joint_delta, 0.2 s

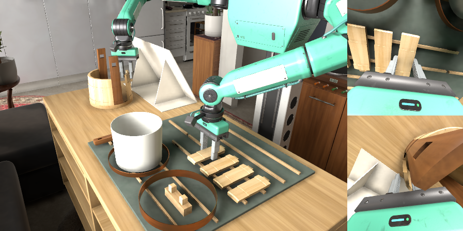R joints 99 66 -118 106 -91 69 -2, 530 -396 130, -1 2 -100, 66 -75 -2, 28. L joints 83 33 -112 91 -97 64 -128, 598 170 36, 0 0 -100, -15 -99 0, 41. Torso joints 774. Base. Camera 1166 650 541, -59 -67 -45, -75 66 0

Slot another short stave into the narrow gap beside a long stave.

R500500500500500500501502 L516507510517509511494490 B500500500
